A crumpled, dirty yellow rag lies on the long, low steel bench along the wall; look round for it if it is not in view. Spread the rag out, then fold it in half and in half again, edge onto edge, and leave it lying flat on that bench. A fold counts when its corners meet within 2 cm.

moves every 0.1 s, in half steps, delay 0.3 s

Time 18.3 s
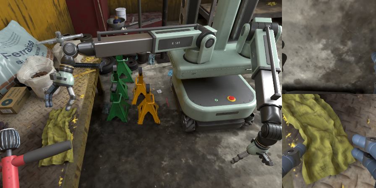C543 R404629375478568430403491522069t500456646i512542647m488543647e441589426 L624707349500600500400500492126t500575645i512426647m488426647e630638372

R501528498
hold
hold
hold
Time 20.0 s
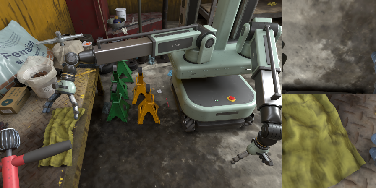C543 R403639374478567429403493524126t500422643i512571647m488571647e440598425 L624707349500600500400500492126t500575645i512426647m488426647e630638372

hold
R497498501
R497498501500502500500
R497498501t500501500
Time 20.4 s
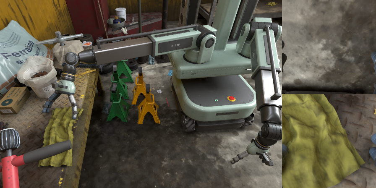C543 R402639374478567429403494524125t500429646i512571647m488571647e440598426 L624707349500600500400500492126t500575645i512426647m488426647e630638372

hold
R497498501500500500500t500499500
hold
hold
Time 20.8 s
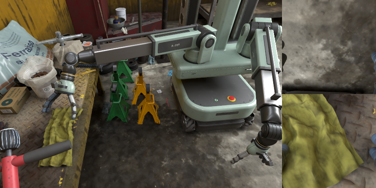C543 R402639374477567429403494525124t500430646i512571647m488571647e439598426 L624707349500600500400500492126t500575645i512426647m488426647e630638372

R500496500
R500482500
R501466498t500500499
R503442499
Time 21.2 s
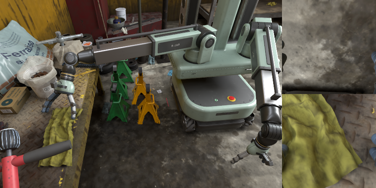C543 R401639374478567429403494525125t500429646i512571647m488571647e439599426 L624707349500600500400500492126t500575645i512426647m488426647e630638372

R503430499t500499499
R502442501t500499500
hold
R500486500
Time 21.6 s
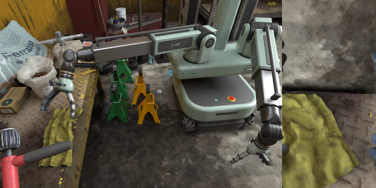C543 R401635374478567429403494525125t500429646i512571647m488571647e439595426 L624707349500600500400500492126t500575645i512426647m488426647e630638372

hold
hold
hold
R512498472494500503500t500512500i500488500m500488500
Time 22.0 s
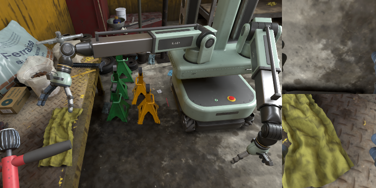C543 R402628375478567429403494525126t500428646i512571647m488571647e439589426 L624707349500600500400500492126t500575645i512426647m488426647e630638372

R522502443487498506500
R531504419481496509500t500511500i500489500m500489500
R535504412478496510500t500506500i500489500m500489500
R534502418479496508500t500505500i500496500m500496500
R529502431482496508500t500505500i500496500m500496500
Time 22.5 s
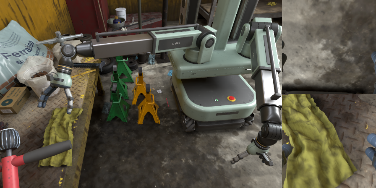C543 R403628371477564427403494525108t500437646i512562647m488562647e441590424 L624707349500600500400500492126t500575645i512426647m488426647e630638372

R517500455t500504500i500501500m500501500
Rt500502501i500493500m500494500
Rt500501500i500497500m500497500
Ri500498500m500499500
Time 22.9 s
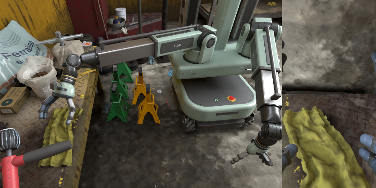C543 R408629357476554420403492523093t500444646i512554647m488554647e446596416 L624707349500600500400500492126t500575645i512426647m488426647e630638372

Rt500513499i500491500m500491500
Rt500502499i500501500m500500499
Rt500505500i500496500m500495500
Rt500495500i500505500m500504500
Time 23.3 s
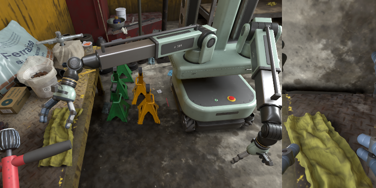C543 R409629354476552418403491523088t500446646i512550647m488551647e447598414 L624707349500600500400500492126t500575645i512426647m488426647e630638372

hold
hold
hold
hold
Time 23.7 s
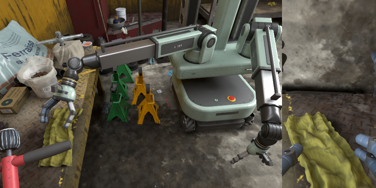C543 R409629354476552418403491523081t500450646i512548647m488549647e447598414 L624707349500600500400500492126t500575645i512426647m488426647e630638372

hold
R504526493495500501500
R505552487492500502500
R505562487
R502548492
R501528498
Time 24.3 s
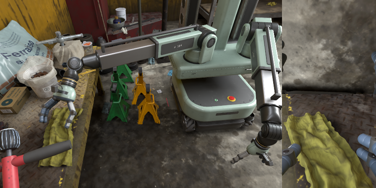C543 R409629354476551418403491523086t500448646i512551647m488551647e447599414 L624707349500600500400500492126t500575645i512426647m488426647e630638372

hold
hold
hold
R497498501t500487499i500511499m500512499
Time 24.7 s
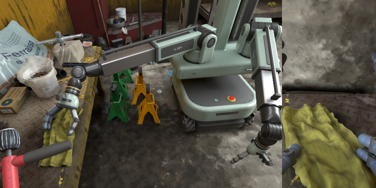C543 R410639352475549416403491523086t500448646i512551647m488551647e447608414 L624707349500600500400500492126t500575645i512426647m488426647e630638372

Rt500472497i500519500m500523499
R495498501499500497500t500475497m500525498
R495498501t500485498i500511500m500514499
R495498501t500495499i500506499m500503500
R495496501500502500500t500501501i500503500m500497501
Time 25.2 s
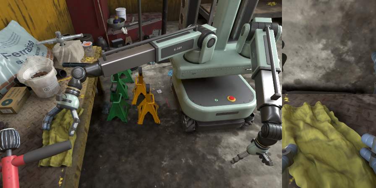C543 R409639352475549416403491523106t500437646i512560647m488561647e447608414 L624707349500600500400500492126t500575645i512426647m488426647e630638372

R495496501t500504502
R494496503
R494498503
R494498503498500499500t500502501
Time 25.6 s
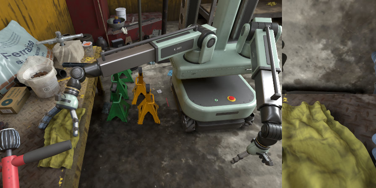C543 R408639352476549416403492524126t500422644i512572646m488575646e446608414 L624707349500600500400500492126t500575645i512426647m488426647e630638372

R495498501t500502501
R495498501
R495498501500502500500
R495498501
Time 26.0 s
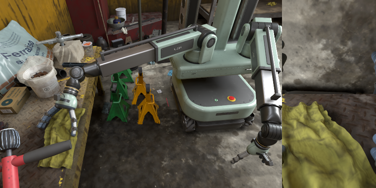C543 R407639353475548416403493524126t500425645i512573647m488573646e445608414 L624707349500600500400500492126t500575645i512426647m488426647e630638372

R495498501
R495494501500500500500
R497482501t500501500
R498466499
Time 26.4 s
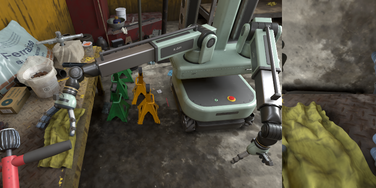C543 R406639353475548416403493525126t500426646i512573647m488573646e444608415 L624707349500600500400500492126t500575645i512426647m488426647e630638372

R501444498t500500499
R501430498t500499500
R503442499t500499500
R502466501
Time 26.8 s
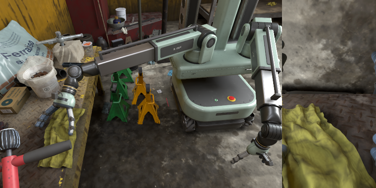C543 R405637353475548416403494525126t500427646i512573647m488573646e443607415 L624707349500600500400500492126t500575645i512426647m488426647e630638372

hold
R500494500
hold
hold
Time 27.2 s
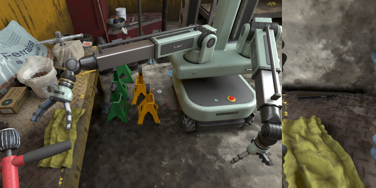C543 R405628353475548416403494525126t500426646i512573647m488573646e444599415 L624707349500600500400500492126t500575645i512426647m488426647e630638372

R519500460494504503500t500512500i500489500m500488500
R534502422487508506500i500488500
R546504397483510509500t500510500i500489500m500488500
R543502398482510510500t500507499i500490499m500489499
R539502414485508510500t500505500i500490500m500488500
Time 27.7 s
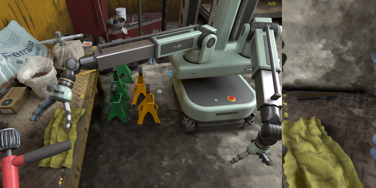C543 R406628352474547416404493526125t500429646i512571647m488570647e444599414 L624707349500600500400500492126t500575645i512426647m488426647e630638372

R531502430487506506500t500506499i500490499m500495500
R521500457t500506500i500495500m500495501
R511498477t500507500i500497500m500497500
Rt500503501i500495500m500492500
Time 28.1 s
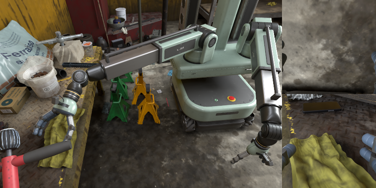C543 R413629335468538413405491531096t500441646i512555647m488554646e454605401 L624707349500600500400500492126t500575645i512426647m488426647e630638372

Rt500501500i500499500m500499500
Rt500501500i500499500m500499500
Rt500510499i500493500m500494500
R498514499499500502500t500502500i500501500m500501500
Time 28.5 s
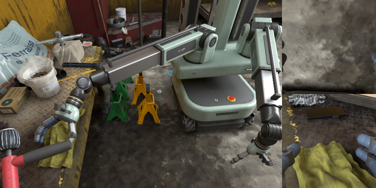C543 R415629330466535413406491533084t500448646i512549647m488549647e457607397 L624707349500600500400500492126t500575645i512426647m488426647e630638372

R497542498
R495560497t500497500
R497556498
R498538499
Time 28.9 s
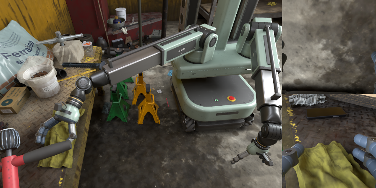C543 R415630329466534412406491533076t500453646i512546647m488546647e457607397 L624707349500600500400500492126t500575645i512426647m488426647e630638372

R500518500
hold
hold
Rm500501500
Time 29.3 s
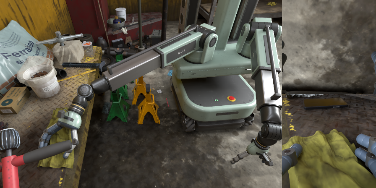C543 R414639329466534412406490533081t500450646i512549647m488548647e456615396 L624707349500600500400500492126t500575645i512426647m488426647e630638372

hold
Rt500494500i500505500m500506500
R500500500t500479499i500517500m500520499
R497500501t500474498m500524499
Rt500477496i500515499m500525496
R495500501i500508500m500508499
R494496503501502498500t500500501i500505500m500500501
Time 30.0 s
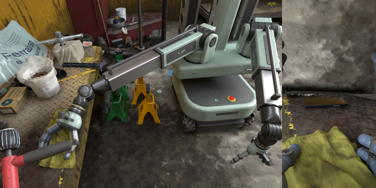C543 R414639329466534412406490533093t500444646i512554647m488555647e456616396 L624707349500600500400500492126t500575645i512426647m488426647e630638372

R494496503t500505502m500495502
R494496503m500496501
R494498503498500499500
R494498503t500502501
